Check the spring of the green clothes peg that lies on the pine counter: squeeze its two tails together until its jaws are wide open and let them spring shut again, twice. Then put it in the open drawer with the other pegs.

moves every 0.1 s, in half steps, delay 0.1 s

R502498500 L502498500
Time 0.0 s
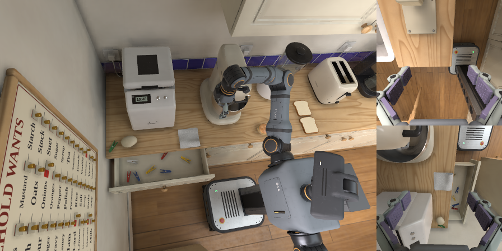C566 R558710360500600500515500401106e627688385 L565747168500600500485500599106e642667158

R502496500 L502496500
R504486499e500486500 L502486500e498488500
R504474499e498476502 L504474499e500474498
R504458499e498462502 L504458499e500460498
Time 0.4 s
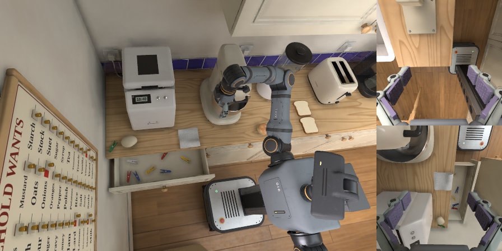C566 R558709360500600500515500401106e627687385 L564746168500600500485500599106e642666158

R504448499e501446496 L504448499e498450502
R502436500e508426489 L502438500e501444508
R502438500e508428489 L502438500e499444508
R502446500e501444496 L502446498e498448502
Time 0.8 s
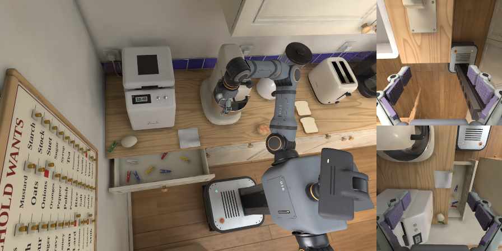C566 R558699360501600500515500401106e628678384 L565736168500600500485500599106e642657158

R502450500e500450500 L502450500e498450500
R502450500e500450500 L502450500e498450500
R502452500e498452500 L502452500e498452500
R504452499e498454500 L504452499e498452500
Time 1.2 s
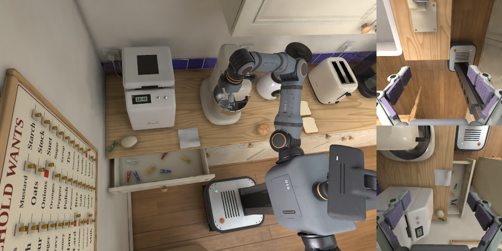C566 R558690360501600500515500401106e628667384 L565726168500600500485500599106e642648159

R504452499e500454500 L504452499e498452500
R504450499e500450500 L502452500e498452500
R502450500e500450498 L502450500e498450500
R502450500e500450500 L502450500e498450500
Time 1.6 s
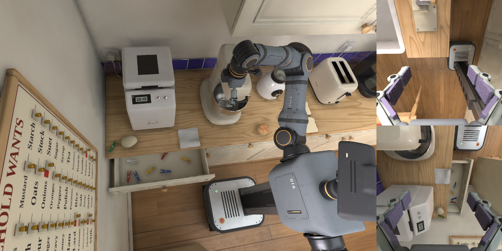C566 R558680360500600500515500401106e628656384 L565716168500600500485500599106e642637159

R502450500e500450500 L502450500e498450500
R504450499e498452500 L504452499e498452500
R504454499e497458505 L504456499e498454498
R504464499e490474512 L504464499e495458495
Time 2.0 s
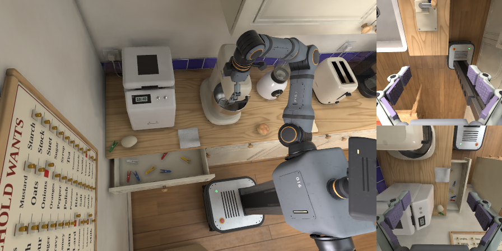C566 R558671360500600500515500401106e628648384 L565708168500600500485500599106e642628158

R502476500e491486509 L502476500e495470497
L502488500
hold
R504498499
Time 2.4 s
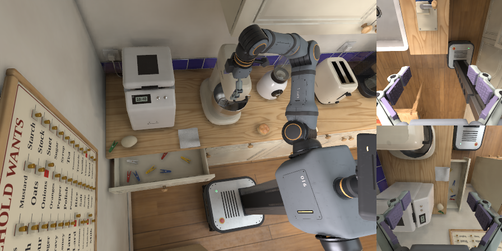C566 R558668360500600500515500401106e627646385 L565705168500600500485500599106e642624158

hold
hold
hold
hold
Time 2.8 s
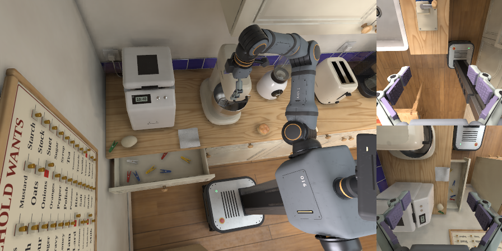C566 R558668360500600500515500401106e627646385 L565705168500600500485500599106e642624158

R498498500498496502500
R492496499497490505500
R481496497495480509500
R471494496496470513500
R461492496495460519500
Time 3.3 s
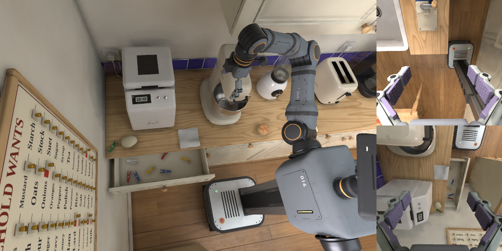C566 R556668360498600498521498402106e627646385 L565705168500600500485500599106e642624158

R451488495496452525500
R441484497497444531500
R433480500501436534500
R426474503506432540500
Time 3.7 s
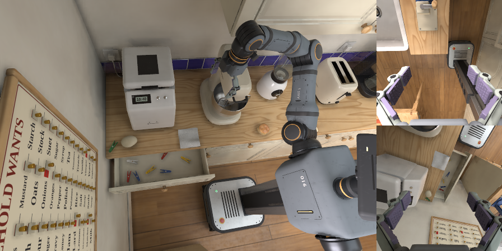C566 R547666360486599493549501413106e626643384 L565705168500600500485500599106e642624158

R420470506511430545500
R418464509518428548500
R417458513524428551500
R420452517530430552500
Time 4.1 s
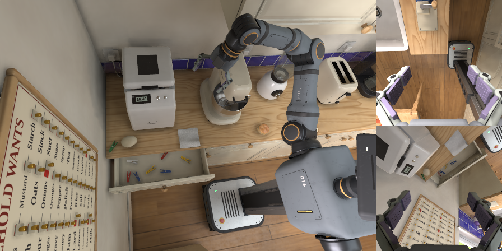C566 R530661361463592487582525448106e625639382 L565705168500600500485500599106e642624158

R422450518537434553500
R426446522541440552500
R433446523542446548500
R441446523543452544500
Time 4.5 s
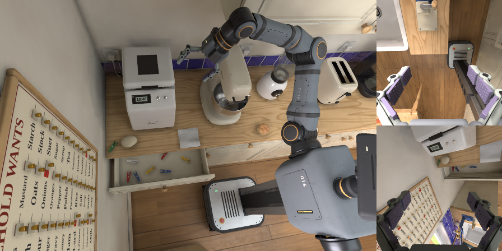C566 R515652365441580486581558493106e624636380 L565705168500600500485500599106e642624158

R449450522543460540500
R458454519540468536500
R466460517535474529500
R476468514528480522500
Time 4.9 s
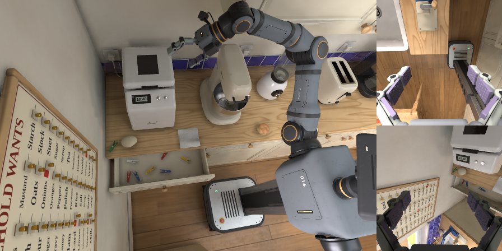C566 R506645368428569488565572526106e623634379 L565705168500600500485500599106e642624158

R485476508519488515500
R494486503510494511500
hold
hold
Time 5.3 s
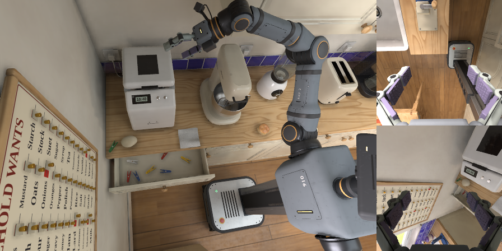C566 R502640370422562490553573542106e623634378 L565705168500600500485500599106e642624158

hold
R502498500
hold
R502490500e498490498 L504492499e498492500
R504476499e498476498 L504476499e498478500
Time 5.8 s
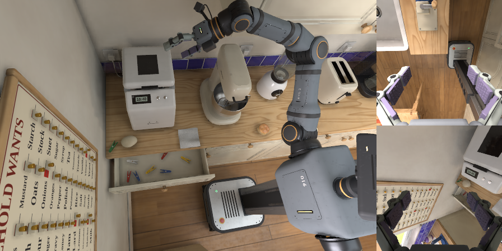C566 R502640370422562490553574542106e623634378 L565705168500600500485500599106e642624158

R504458499e499458496 L504458499e498460502
R506444499e499444492 L504444499e499448506
R506438499e498440490 L504440497e499444508
R504444499e497444494 L502446498e497448505
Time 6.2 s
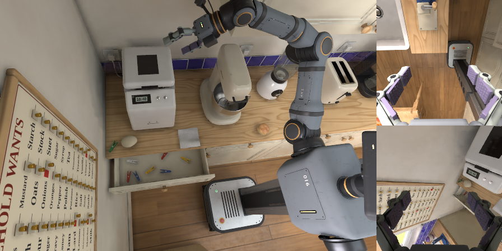C566 R502634370422562490553574543106e623628378 L565698169500600500485500599106e642618158

R502450500e497448496 L502450498e496450503
R502452500e498452498 L502454500e496452501
R502454500e498454500 L502454500e498452500
R504454499e498452500 L504454499e498452500
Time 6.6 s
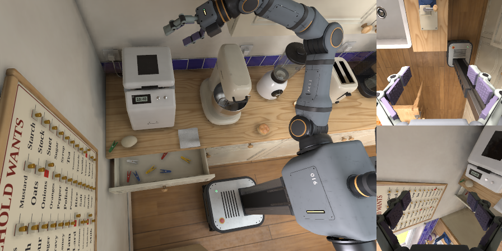C566 R502624370422562490553574542106e623618377 L565689168500600500485500599106e642609158

R504458497e499458504 L504458499e495454497
R506470497e499470508 L504472499e495464495
hold
hold
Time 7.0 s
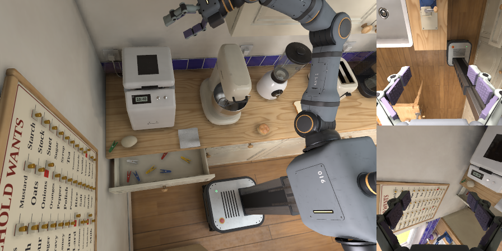C566 R502616370422562490553574542106e623610379 L565681168500600500485500599106e642600157

R502498500
hold
hold
hold
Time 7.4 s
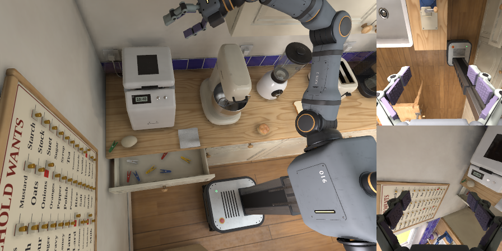C566 R502617370422562490553574542106e623610379 L564681168500600500485500599106e642600158

R523486492502500500474
R542476485504498499500
R565466478506498499500
R581460473506496501500
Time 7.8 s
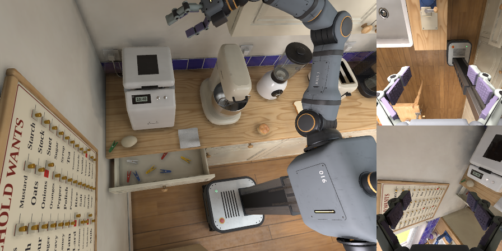C566 R506614369422562491553573544098e627611379 L564681169500600500485500599106e642600158

R592462469506496501500
R596468469508496499500
R596476469508496499500
R594484469510496498500
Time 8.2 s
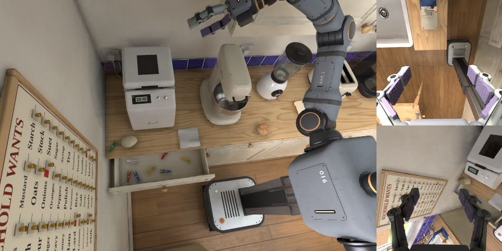C566 R523607363422562492551571548080e635617382 L565681168500600500485500599106e642600158

R594492469510494498500
R595500471512494496500
R588512470514492498500
R577522472518492497500
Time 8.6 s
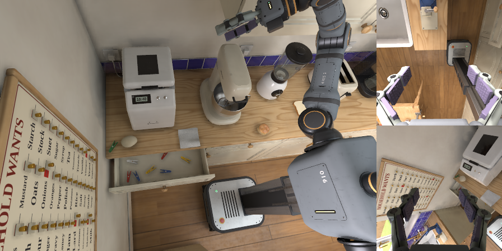C566 R538606359422562494550568554080e638625385 L565681168500600500485500599106e642600158

R543532479520490497500
R504538489522490497500
R463544498520490497500
R437548500518492497500
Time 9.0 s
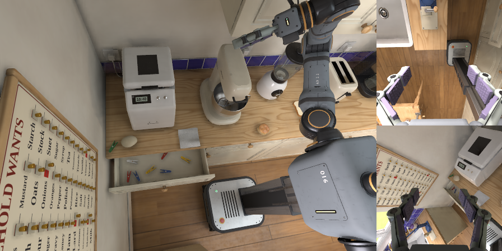C566 R546611354422563498546560566080e624640391 L565681168500600500485500599106e642600158

R423550498516494498500
R422550496514496498500e473508498
R430550493514496500500e479510497
R438550491514496502500e516478500
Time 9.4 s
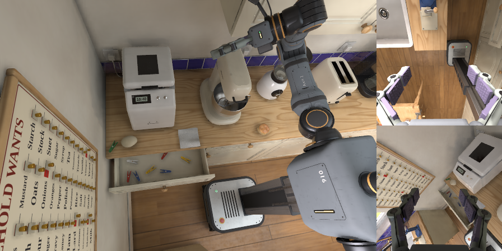C566 R533620354423564500544553572080e615645391 L564681169500600500485500599106e642600158

R437550487514494502500e550434494
R431550488514494500500
R427548487514492500500
R423548488514492502500
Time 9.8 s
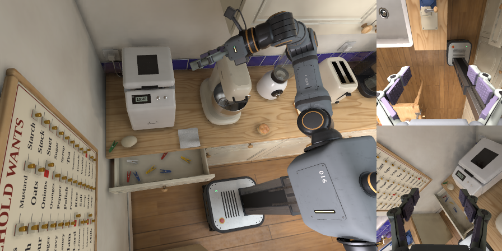C566 R518631353423564504542545579080e624628388 L565681169500600500485500599106e642600158

R419550488514492502500
R420550490512494502500
R430544491510494502500
R446536492509494503500
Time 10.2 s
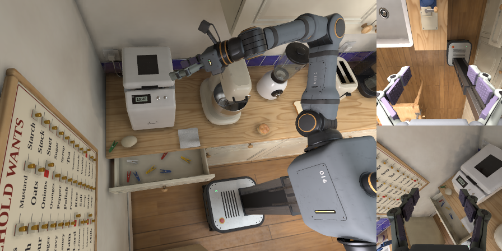C566 R503640351423564507539538584080e621610378 L564681168500600500485500599106e642600158

R471520494
hold
hold
R504500501
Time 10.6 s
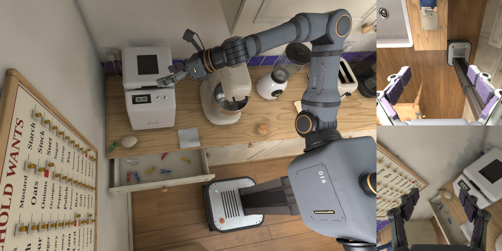C566 R497644350423563507537535586080e618607375 L564681168500600500485500599106e642601158

hold
R502500500
R506490501
R518466501500502502500
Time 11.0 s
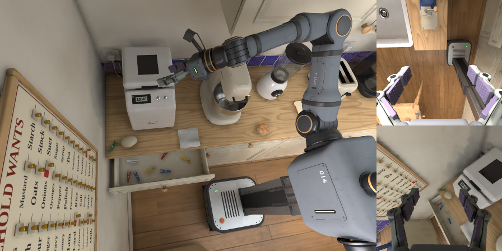C566 R498644350422563507536536586080e618607375 L565681168500600500485500599106e642600158

R539434502499504506500
R563404502500508510500
R583388503498510512500
R598382505498510512500
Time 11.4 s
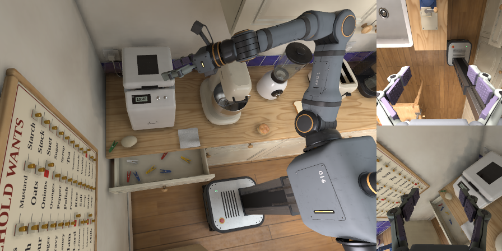C566 R505632350420559510538537585080e628607376 L564681168500600500485500599106e642600158

R604390506498510510500
R600406507497508509500
R588428505499506506500
R563452504499504504500
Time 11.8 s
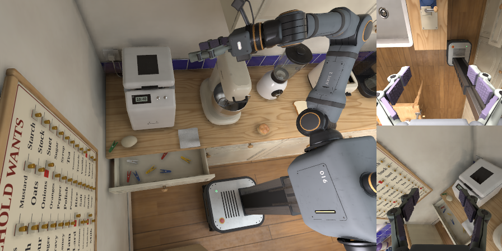C566 R521614351417554513540541582080e638609376 L565681168500600500485500599106e642600158

R537476504
R515492504500502500500
hold
hold
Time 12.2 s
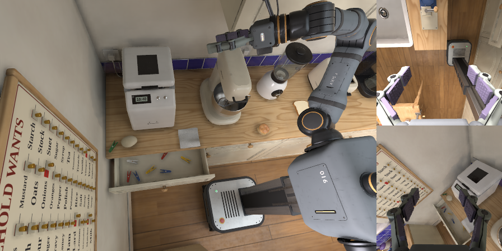C566 R529608352416552515540542581080e644610376 L565681168500600500485500599106e642600158

hold
hold
hold
hold
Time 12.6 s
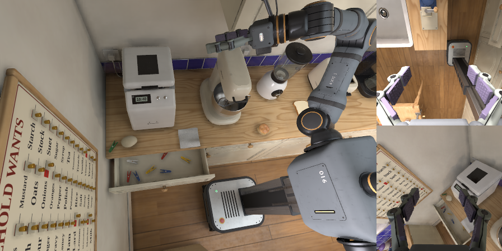C566 R529608352416552515541542581080e644610376 L564681168500600500485500599106e642600158

R506496499
R506496499
hold
R506498499
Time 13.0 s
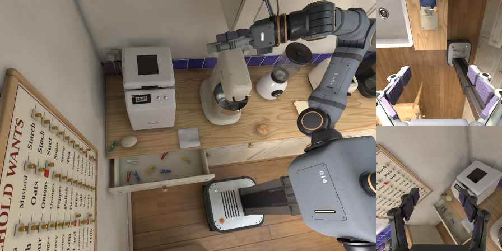C566 R530608352416552515541542581080e645610375 L565681168500600500485500599106e642600158

hold
hold
hold
R502504502 L502502500
R502514502e497520505 L502514500e500516500
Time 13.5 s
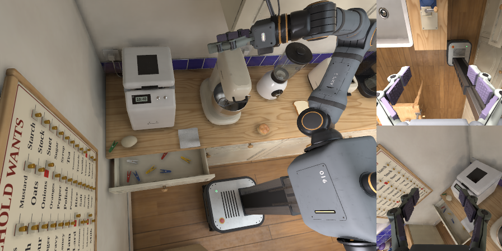C566 R530608352416552515541542581080e645610376 L565681168500600500485500599106e642600158

R502530502e498534502 L502530500e500532500
R504546499e497550505 L504548501e500546498
R504554499e492562513 L504556499e497550496
R504552499e492558511 L504552499e497550496
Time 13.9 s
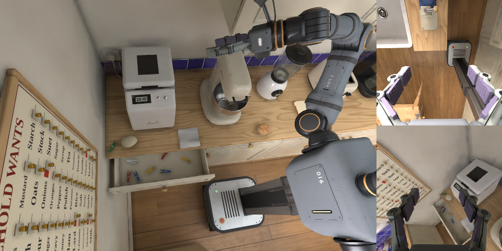C566 R530614352416552515541542581080e644619378 L565688168500600500485500599106e641608157

R502546502e497550505 L502546500e498546500
R502544502e500544498 L502542502e500544502
R504542499e501542496 L504542499e498544502
R504542499e501540496 L504540499e500544502
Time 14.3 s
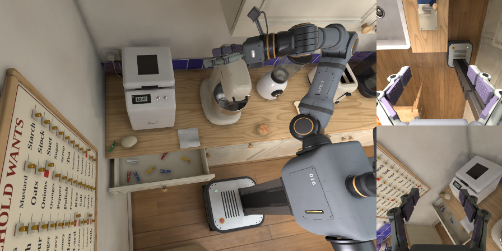C566 R530623352416552515540542581080e643626378 L565696168500600500485500599106e641614157

R504540499e501542496 L502540500e498544502
R504544499e500546500 L502544500e498544502
R502542500e501542496 L502542500e498544502
R502532500e508530487 L502534500e501540506
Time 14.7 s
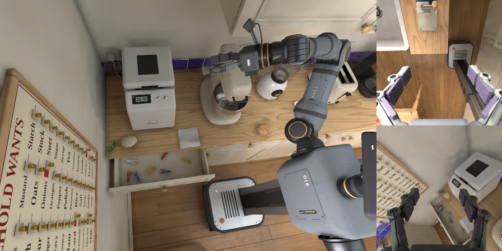C566 R530632352416552515541542581080e643636378 L565705168500600500485500599106e641625157

R502516502e510514484 Le503524508
Re507504491 L504504499
hold
hold
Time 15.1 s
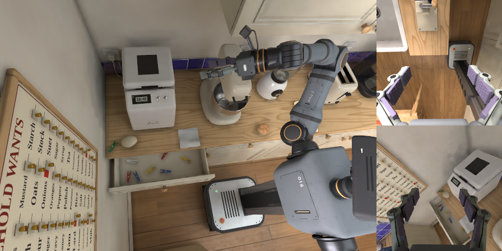C566 R530635352416552515541542581080e645638376 L564708168500600500485500599106e642628158

hold
R502500500
R504498499500500502500
R516480500499498506500
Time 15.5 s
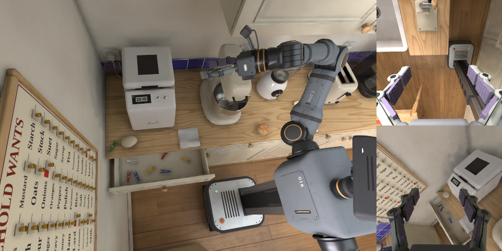C566 R530635352416552515541542581080e645638376 L565708168500600500485500599106e642628158

R530458499500496512500
R548436499501494520500
R564422498502492526500
R575416499502490528500
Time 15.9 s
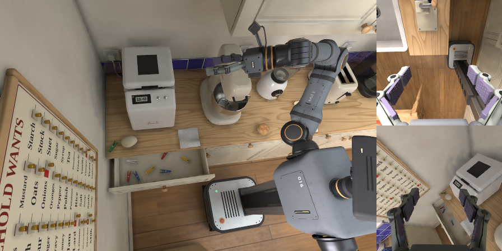C566 R534629351412546513536544582080e648641377 L564708168500600500485500599106e642628158

R579418502502488528500
R583424503502488528500
R586430507501490530500
R588436509501490530500
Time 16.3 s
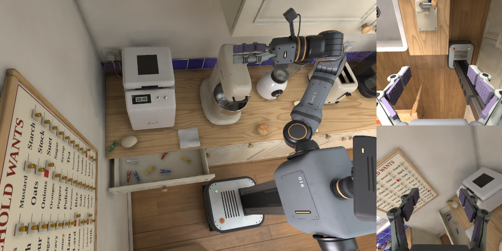C566 R550612352404527507520549585080e654654381 L565708168500600500485500599106e642628158

R591444510502490528500
R589454513502490526500
R585464515502492524500
R578476520501492520500
